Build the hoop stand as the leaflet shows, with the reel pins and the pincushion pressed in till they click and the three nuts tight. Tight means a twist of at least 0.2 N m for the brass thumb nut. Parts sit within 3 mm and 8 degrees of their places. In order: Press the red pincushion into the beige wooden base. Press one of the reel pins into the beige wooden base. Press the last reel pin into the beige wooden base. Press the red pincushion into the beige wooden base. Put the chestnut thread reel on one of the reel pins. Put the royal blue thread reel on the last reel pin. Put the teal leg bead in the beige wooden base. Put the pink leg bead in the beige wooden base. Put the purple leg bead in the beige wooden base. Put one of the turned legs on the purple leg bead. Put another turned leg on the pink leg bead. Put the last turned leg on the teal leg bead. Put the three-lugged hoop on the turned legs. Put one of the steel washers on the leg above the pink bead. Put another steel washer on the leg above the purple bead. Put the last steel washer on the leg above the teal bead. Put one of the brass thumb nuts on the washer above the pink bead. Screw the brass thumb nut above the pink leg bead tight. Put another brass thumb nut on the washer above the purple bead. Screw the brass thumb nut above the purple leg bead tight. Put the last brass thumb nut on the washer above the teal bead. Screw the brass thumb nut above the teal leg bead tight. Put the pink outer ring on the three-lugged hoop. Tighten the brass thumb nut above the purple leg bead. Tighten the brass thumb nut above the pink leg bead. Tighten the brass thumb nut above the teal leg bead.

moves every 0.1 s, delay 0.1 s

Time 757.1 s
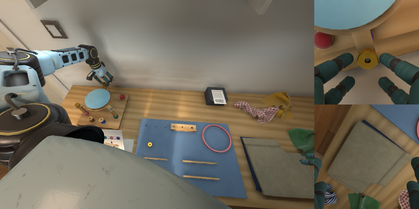C557 R635605250500600500449500586112t519434631i519566631m481566631r481434631e614546175 L416641388503600507406500535033t519524631i519475631m481476631r481525631e403554314 E529557

L493499499500454500500
L493499498500455501500
L493500497500455500500e501497502
L493499496500455500500
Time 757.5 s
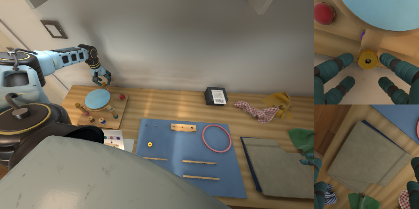C557 R635605250500600500449500586112t519434631i519566631m481566631r481434631e614546175 L413641387498600507402499478033t519524631i519475631m481476631r481525631e403555314 E529557

L494498495501455500500
L494498494500455500500
L495499493500455500500
L495500493500455500500
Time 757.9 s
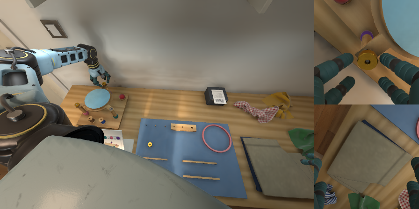C557 R635604250500600500449500586112t519434631i519566631m481566631r481434631e614546175 L410640385494600505429500429033t519524631i519475631m481476631r481525631e403553314 E529557

L496501493500455500500
L497500493500455500500
L499500493500456500500
L500499493500462500500
